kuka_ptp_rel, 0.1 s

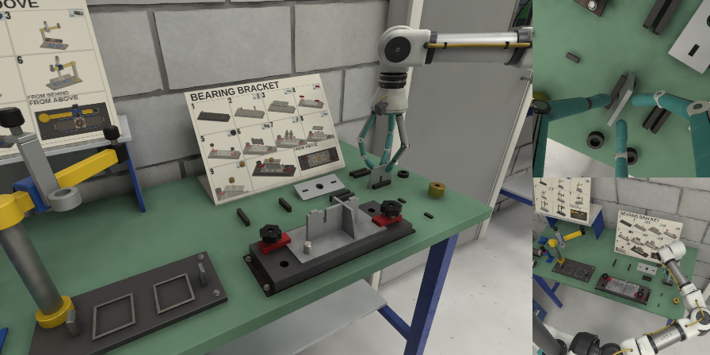R joints 94 54 -88 95 89 -91 43, 638 -340 879, 1 0 -100, 100 -3 0, 31, tips 0 -23 200, 19 11 199, -19 11 199. Torso joints 280. Base. Camera 142 244 1225, 80 -39 -46, -47 -88 -6

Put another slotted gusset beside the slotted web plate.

GRIP(24.7)
SET_thumb({thumb_x 0.0, thumb_y 5.6, thumb_z -0.6})
SET_index({index_x -6.1, index_y -4.3, index_z -0.9})
SET_middle({middle_x 5.7, middle_y -3.9, middle_z -0.9})
